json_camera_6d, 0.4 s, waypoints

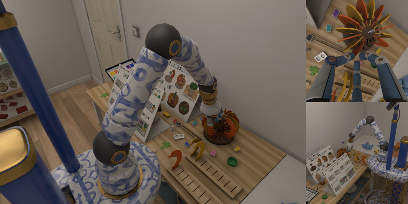R 284 90 972, 29 65 70, 60 45 -66, 15, tips 0 -15 146, 13 7 146, -13 8 146. Base. Camera 821, -6 -80 -60
{"arm": {"position": [0.284, 0.090, 0.972], "rotation": [0.751, -0.608, 0.258, 0.596, 0.454, -0.662], "gripper": 0.015, "thumb": [0.000, -0.015, 0.146], "index": [0.013, 0.007, 0.146], "middle": [-0.013, 0.008, 0.146]}, "base": [0.000, 0.000, 0.000]}

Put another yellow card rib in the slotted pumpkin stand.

{"arm": {"position": [0.278, 0.066, 0.945], "rotation": [0.629, -0.683, 0.372, 0.737, 0.369, -0.567], "gripper": 0.015, "thumb": [0.000, -0.015, 0.146], "index": [0.014, 0.007, 0.146], "middle": [-0.012, 0.008, 0.146]}, "base": [0.000, 0.000, 0.000]}
